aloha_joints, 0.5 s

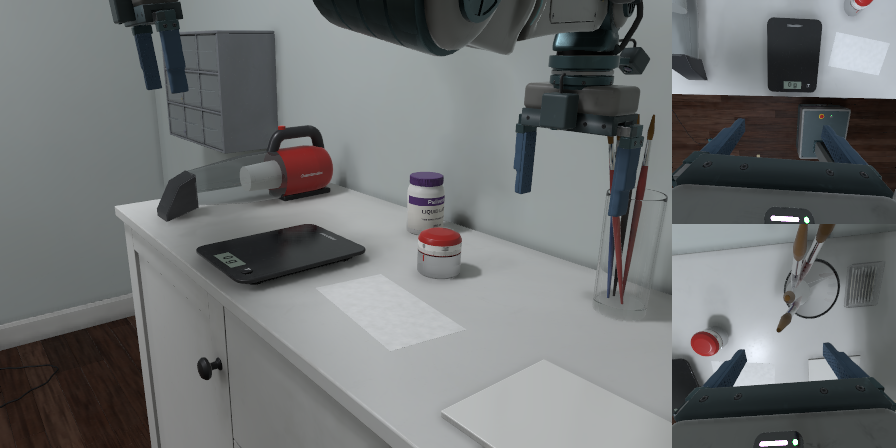R joints 49 -22 42 -14 -92 16, 718 17 155, 0 0 -100, 0 -100 0, 110. L joints -39 118 128 76 -39 53, 400 416 272, 10 -3 -99, -6 -100 3, 110. Torso joints 907. Camera 137 -348 320, 55 78 -30, 82 -58 -1
[-0.682, 2.053, 2.235, 1.318, -0.684, 0.917, 1.00, 0.850, -0.378, 0.726, -0.246, -1.610, 0.281, 1.00, 0.907]

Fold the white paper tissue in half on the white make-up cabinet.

[-0.570, 1.687, 2.248, 1.117, -0.896, 0.777, 1.00, 0.851, -0.377, 0.723, -0.244, -1.609, 0.281, 1.00, 0.907]
